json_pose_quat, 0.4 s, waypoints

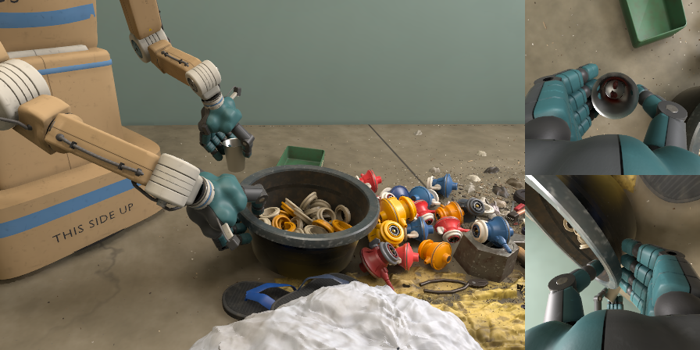R 590 204 152, -8 74 -67, -50 -61 -61, 30, tips 0 -30 179, 43 26 183, 14 26 183, -14 26 183, -43 26 183. L 301 446 159, -3 42 -91, 99 14 4, 59, tips 0 49 180, 43 -35 184, 14 -35 184, -14 -35 184, -43 -35 184. Camera 1077 -292 624, -58 66 -47, 74 67 2
{"right": {"position": [0.590, 0.204, 0.152], "rotation": [0.381, -0.887, 0.222, 0.141], "gripper": 0.030, "thumb": [0.000, -0.030, 0.179], "index": [0.043, 0.026, 0.183], "middle": [0.014, 0.026, 0.183], "ring": [-0.014, 0.026, 0.183], "little": [-0.043, 0.026, 0.183]}, "left": {"position": [0.301, 0.446, 0.159], "rotation": [0.150, -0.636, -0.741, -0.156], "gripper": 0.059, "thumb": [0.000, 0.049, 0.180], "index": [0.043, -0.035, 0.184], "middle": [0.014, -0.035, 0.184], "ring": [-0.014, -0.035, 0.184], "little": [-0.043, -0.035, 0.184]}}

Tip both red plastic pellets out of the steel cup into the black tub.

{"right": {"position": [0.591, 0.204, 0.151], "rotation": [0.382, -0.884, 0.231, 0.139], "gripper": 0.016, "thumb": [0.000, -0.016, 0.175], "index": [0.043, 0.020, 0.181], "middle": [0.014, 0.020, 0.181], "ring": [-0.014, 0.020, 0.182], "little": [-0.043, 0.020, 0.182]}, "left": {"position": [0.365, 0.436, 0.235], "rotation": [0.129, -0.623, -0.753, -0.170], "gripper": 0.044, "thumb": [0.000, 0.034, 0.177], "index": [0.043, -0.028, 0.182], "middle": [0.014, -0.028, 0.182], "ring": [-0.014, -0.028, 0.182], "little": [-0.043, -0.028, 0.182]}}
